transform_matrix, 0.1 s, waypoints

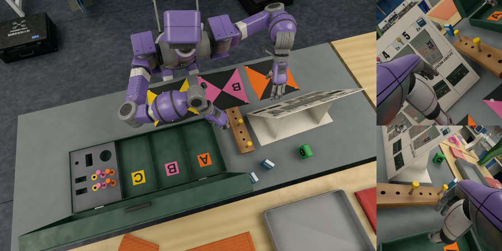R 492 50 147, 0 -1 -100, 63 78 -1, 40, tips 15 19 125, 23 75 126, 6 74 126, -10 40 66. L 380 359 152, 0 0 -100, -98 17 0, 96, tips 15 12 123, 21 -106 124, 4 -106 125, -13 -107 122. Base. Camera 815 -153 1022, -37 8 -93, 26 97 -2
right matrix: -0.776 0.630 -0.001 0.492 0.630 0.776 -0.010 0.050 -0.005 -0.008 -1.000 0.147; gripper: 0.040; thumb: 0.015 0.019 0.125; index: 0.023 0.075 0.126; middle: 0.006 0.074 0.126; ring: -0.010 0.040 0.066
left matrix: -0.174 -0.985 0.001 0.380 -0.985 0.174 -0.002 0.359 0.002 -0.001 -1.000 0.152; gripper: 0.096; thumb: 0.015 0.012 0.123; index: 0.021 -0.106 0.124; middle: 0.004 -0.106 0.125; ring: -0.013 -0.107 0.122
base: 0.000 0.000 0.000

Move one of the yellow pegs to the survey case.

right matrix: -0.838 0.546 0.002 0.488 0.546 0.838 -0.001 0.105 -0.002 0.000 -1.000 0.144
left matrix: -0.166 -0.986 -0.003 0.380 -0.986 0.166 -0.003 0.359 0.003 0.002 -1.000 0.152
